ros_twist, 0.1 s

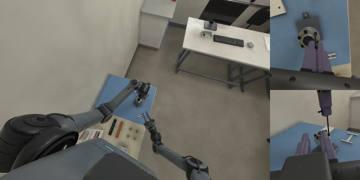R 309 -20 181, 61 79 0, 79 -61 0, 24. L 434 71 190, 0 0 -100, -27 -96 0, 4. Base. Camera 207 25 1012, 29 16 -94, 47 -88 0

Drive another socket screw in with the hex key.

right_twist: {linear: {x: 0.000, y: 0.000, z: 0.000}, angular: {x: 0.00, y: 0.00, z: 0.00}}
right_gripper: {position: 0.024}
left_twist: {linear: {x: -0.001, y: 0.002, z: 0.005}, angular: {x: -0.02, y: -0.01, z: 2.08}}
left_gripper: {position: 0.000}
cmd_vel: {linear: {x: 0.000, y: 0.000}, angular: {z: 0.00}}
